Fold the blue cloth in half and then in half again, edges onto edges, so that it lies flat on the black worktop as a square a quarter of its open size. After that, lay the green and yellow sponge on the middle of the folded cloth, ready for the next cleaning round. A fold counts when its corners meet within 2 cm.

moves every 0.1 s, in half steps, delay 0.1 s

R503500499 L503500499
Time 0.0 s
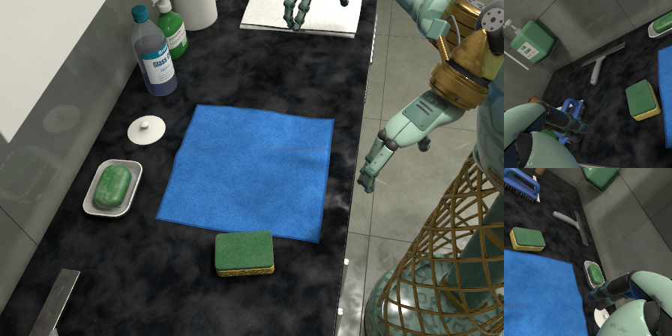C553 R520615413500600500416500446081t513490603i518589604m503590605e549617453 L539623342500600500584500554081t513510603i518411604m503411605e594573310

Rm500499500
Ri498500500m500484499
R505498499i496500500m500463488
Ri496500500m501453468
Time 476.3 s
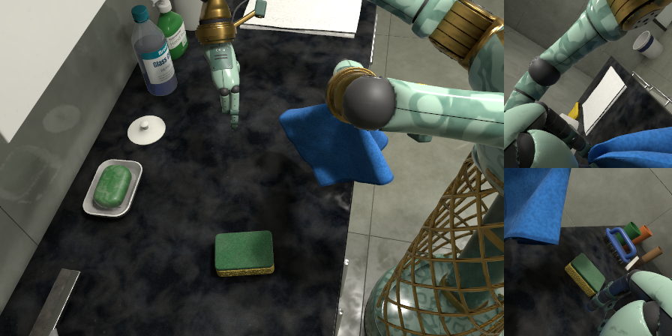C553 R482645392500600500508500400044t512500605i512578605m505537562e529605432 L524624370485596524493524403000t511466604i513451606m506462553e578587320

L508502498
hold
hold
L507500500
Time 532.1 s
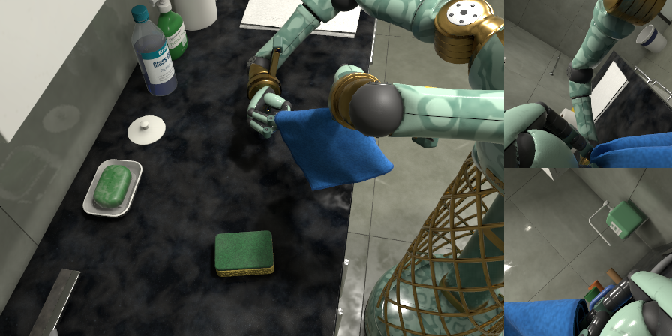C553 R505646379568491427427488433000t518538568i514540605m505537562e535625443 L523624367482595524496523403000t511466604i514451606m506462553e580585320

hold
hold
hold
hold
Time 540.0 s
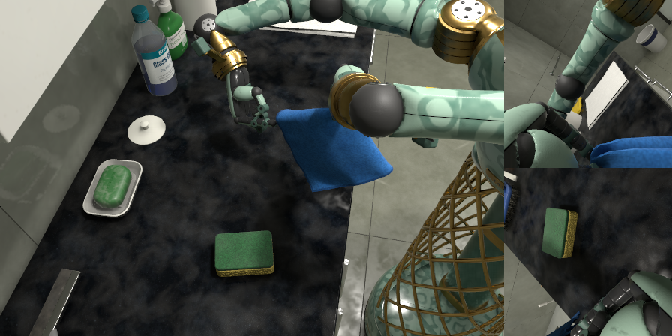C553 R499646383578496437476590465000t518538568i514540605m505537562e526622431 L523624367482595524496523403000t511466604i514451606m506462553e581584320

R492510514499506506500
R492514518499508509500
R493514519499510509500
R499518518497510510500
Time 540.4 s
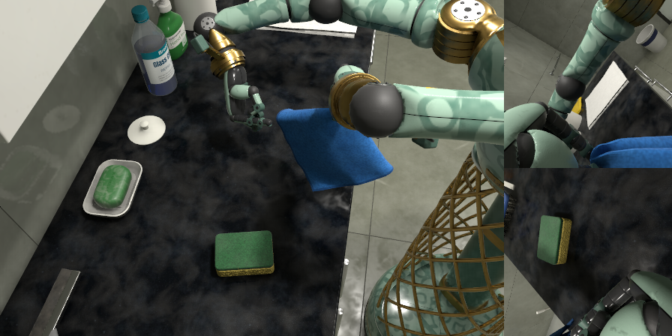C553 R496648386575499434471589465000t518538568i514540605m505537562e526622431 L523624367482595524496523403000t511466604i514451606m506462553e581584320

R506520517497508510500
R511522516497508510500
R514522515496508507500
R512520514496508507500
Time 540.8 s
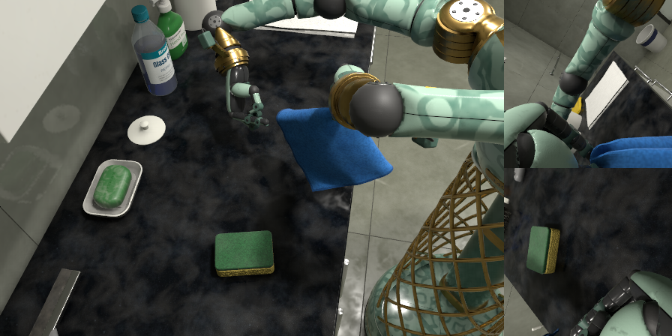C553 R495653390571502429463586465000t518538568i514540605m505537562e529623436 L523624367482595524496523403000t511466604i514451606m506462553e581584320

R512516512498506508500
R510508506
R506502501
hold
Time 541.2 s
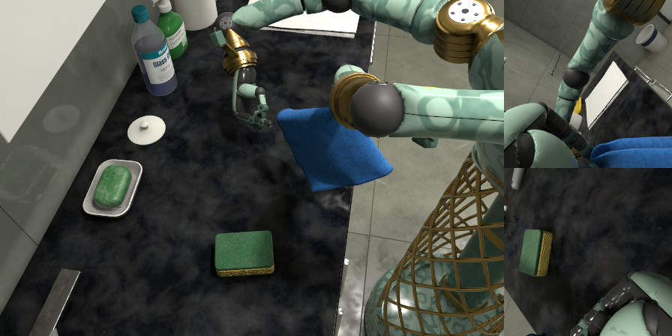C553 R497656392568503426458584465000t518538568i514540605m505537562e532623440 L523624367482595524496523403000t511466604i514451606m506462553e580584320

hold
hold
R505486491496500502500
R504474486493498505500
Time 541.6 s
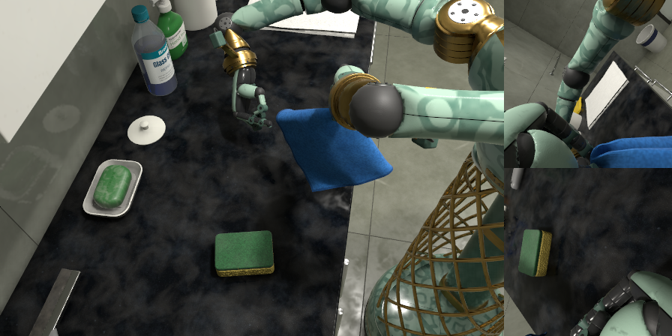C553 R497657392568504426458584465000t518538568i514540605m505537562e532623439 L523624367482595524496524403000t511466604i514451606m506462553e580584320

R502470485493496505500
R503470483493496505500
R507474483493496505500
R514476485493494505500
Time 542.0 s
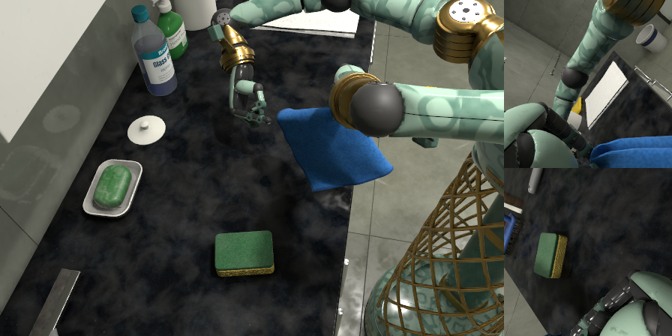C553 R496651389569502428456580460000t518538568i514540605m505537562e532623439 L523624367482595524496523403000t511466604i514451606m506462553e580584320

R518480485494494503500
R521484487495496501500
R520488489
R518492490
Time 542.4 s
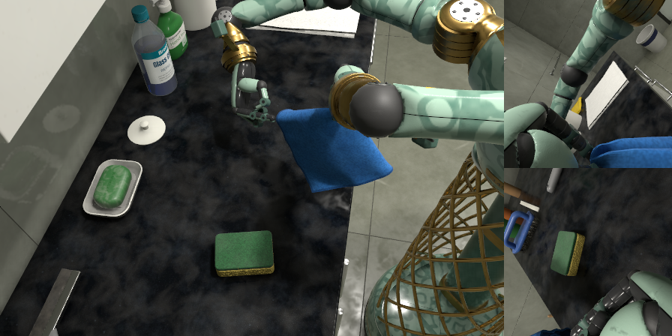C553 R499647387572500431456577454000t518538568i514540605m505537562e533622440 L523624367482595524496523403000t511466604i514451606m506462553e581584320

R516496493
R516498493
R516498493
R516498493
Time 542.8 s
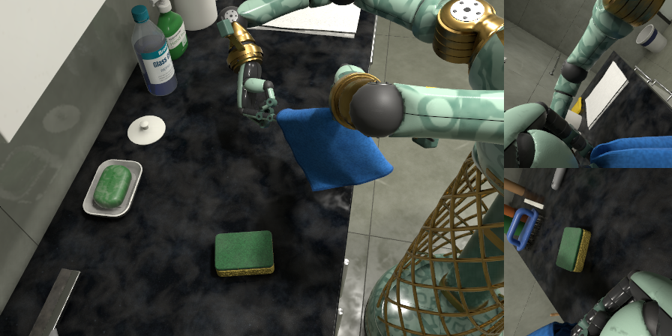C553 R501646385572500431456577454000t518538568i514540605m505537562e534621442 L523624367482595524496523403000t511466604i514451606m506462553e580584320

R516496493
R515496495
R515496495
R516498493
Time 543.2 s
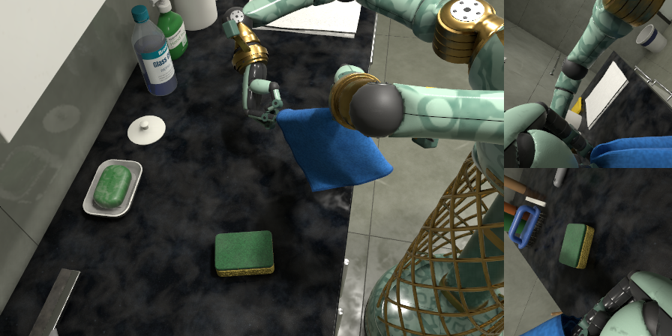C553 R504645384572500431456577454000t518538568i514540605m505537562e536621444 L523624367482595524496523403000t511466604i514451606m506462553e580584320

R516498493
R515496495
hold
R506498497
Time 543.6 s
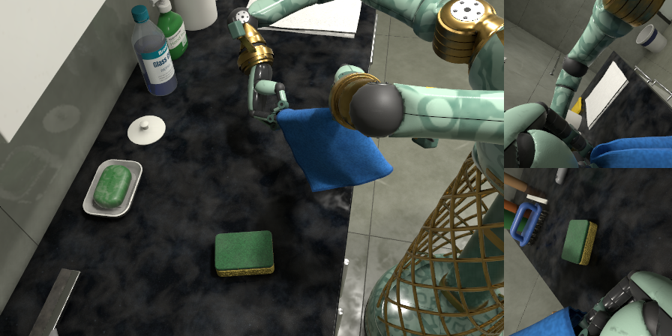C553 R506645383572500431456577454000t518538568i514540605m505537562e538620445 L523624367482595524496523403000t511466604i514451606m506462553e580584320

R504500498
hold
hold
R501498494
R498498487499498502500
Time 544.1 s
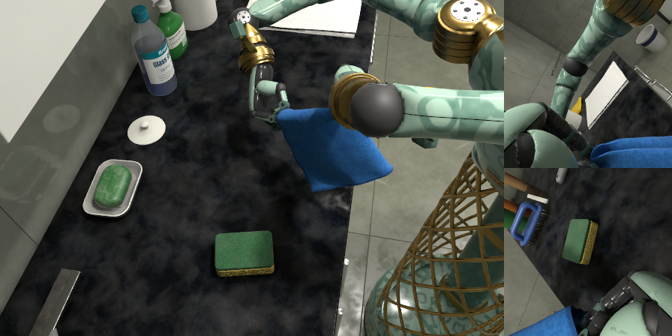C553 R506645382572500431456577454000t518538568i514540605m505537562e538620445 L523624367482595524496523403000t511466604i514451606m506462553e580584320

R495500485
R495500485500498500500
R496498484500496500500
R497498485
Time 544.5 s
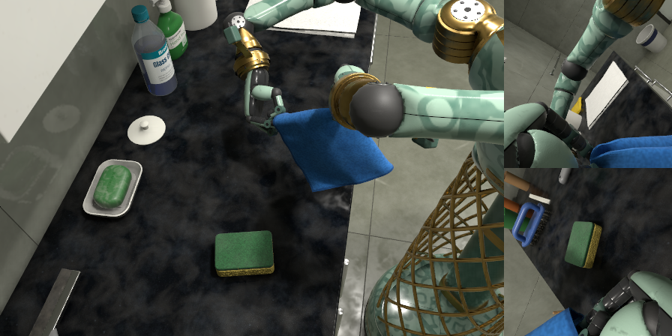C553 R504645379573500432456577453000t518538568i514540605m505537562e535621443 L523624367482595524496523403000t511466604i514451606m506462553e580584320

R497498485500496500500
R497498485500496500500
R497498485500496500500
R499498486500496500500
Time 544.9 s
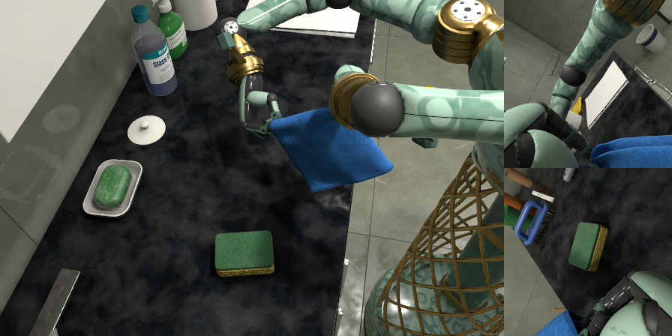C553 R503644376575500434458577451000t518538568i514540605m505537562e532621440 L523624367482595524496523403000t511466604i514451606m506462553e580584320

R502498489502496501500
hold
hold
hold
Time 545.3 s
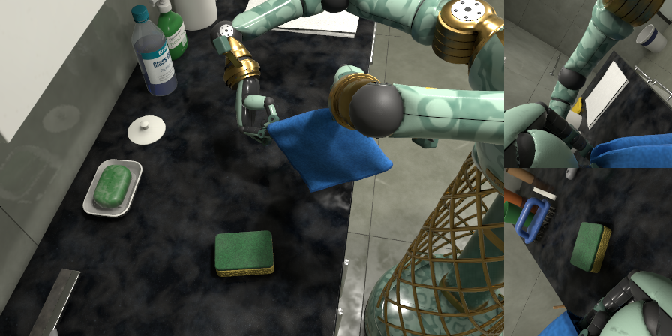C553 R502644375577500436459577451000t518538568i514540605m505537562e530621437 L523624367482595524496523403000t511466604i514451606m506462553e580584320

hold
hold
hold
hold
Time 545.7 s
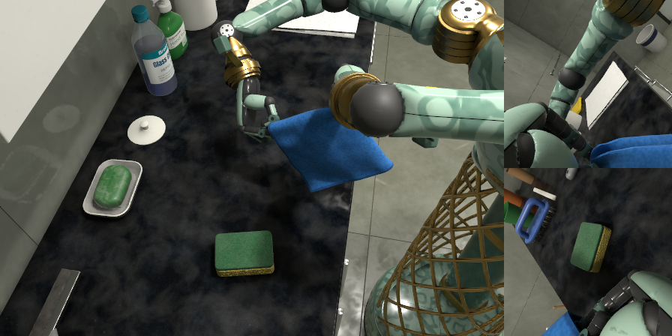C553 R502644375577500436459577451000t518538568i514540605m505537562e530621437 L523624367482595524496523403000t511466604i514451606m506462553e580584320

hold
hold
hold
hold
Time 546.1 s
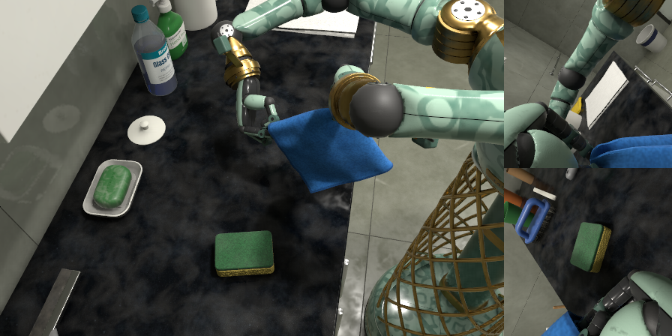C553 R502644375577500436459577451000t518538568i514540605m505537562e530621437 L523624367482595524496523403000t511466604i514451606m506462553e580584320

R502490497499500502500
R498480492501500503500
R496476491502500504500
R495476493503500506500 L507500500
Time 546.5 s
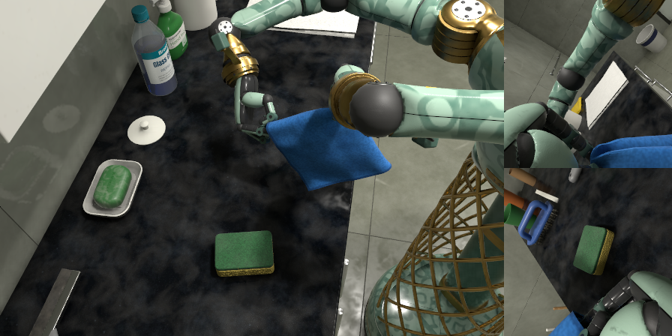C553 R501642374577502436458577451000t518538568i514540605m505537562e530621437 L523624367482595524496523403000t511466604i514451606m506462553e580584320

R497476501502500508500 L509502505501500505500
R500476507504500509500 L511504513501502510500
R502478513505502512500 L513506517502504513500
R503482518506502513500 L514506520501504514500
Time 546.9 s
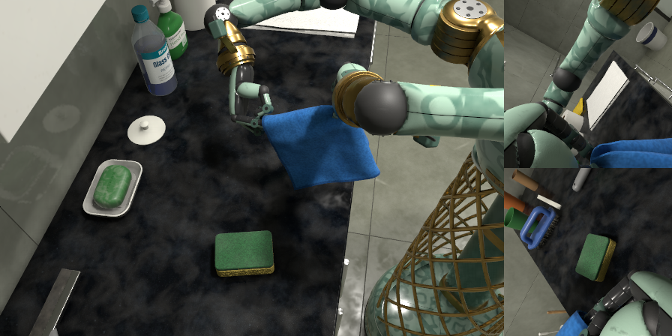C553 R500637374576508436453575453000t518538568i514540605m505537562e529619436 L524624369478594525493524403000t511466604i514451606m506462553e581583320

R506484522506502513500 L514508520501504514500
R508486521505502512500 L514510520503504515500
R508488521505502512500 L513510521503504515500
R508490521505502512500 L511510520503504515500
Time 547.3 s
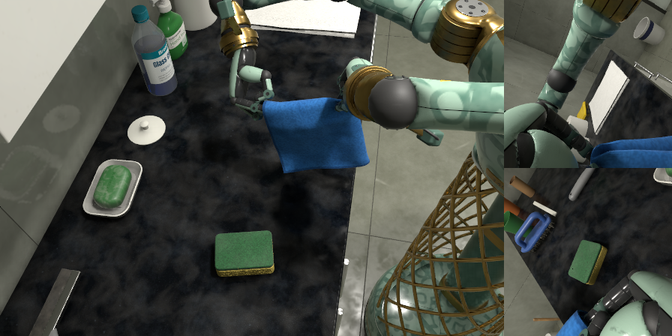C553 R500634379574518435445572457000t518538568i514540605m505537562e532617439 L525626374468591527488524404000t511466604i514451606m506462553e583581319

R508490521506502510500 L511510520503504515500
R510490522506502510500 L512512519503502515500
R512490523506502510500 L511512520503502515500
R514488524505502512500 L513510521504504516500
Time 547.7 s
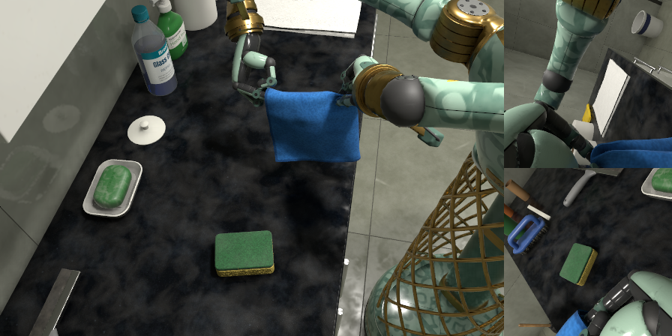C553 R501632384571526435439569461000t518538568i514540605m505537562e535617443 L527628379458586529483524404000t511466604i514451606m506462553e584580318

R513488521505502512500 L512510519503504515500
R510490518506502510500 L510510515502504513500e493506505
R508496510 L508506510
hold
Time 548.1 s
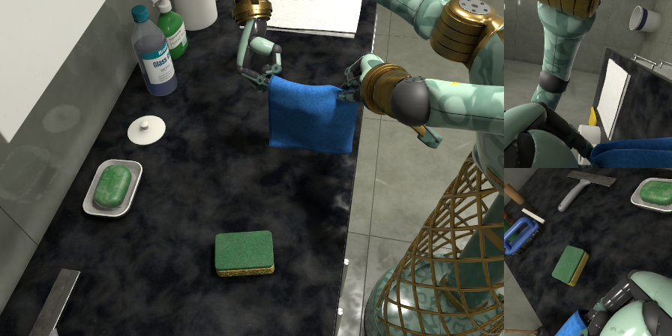C553 R503631389568534435433565465000t518538568i514540605m505537562e539617446 L528630383451581532478523405000t511466604i514451606m506462553e584581317

L504500498502500501500
R504498498
hold
hold
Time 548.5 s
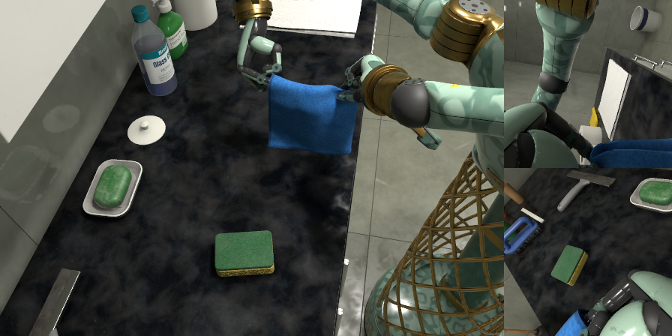C553 R503631389568534435433565465000t518538568i514540605m505537562e539617446 L528630383450581532478524406000t511466604i514451606m506462553e584581316

hold
hold
L504500500
hold
hold
